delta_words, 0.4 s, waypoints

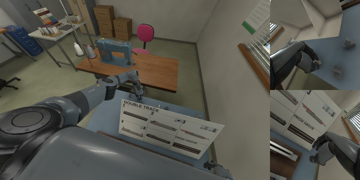R 370 615 -74, 0 100 0, 37 0 93, 29, tips 17 24 123, 26 69 125, 6 70 124, -13 40 66. L 24 713 433, 0 100 0, -49 0 87, 11, tips 17 -32 124, 24 -58 125, 6 -60 125, -13 -40 66. Base. Camera 743, 0 81 59, 100 0 0

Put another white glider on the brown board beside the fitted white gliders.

R open 1t500500500i500500500m500500500r500500500 L close 11t500493500i499506500m500508500r500500499 B500500500
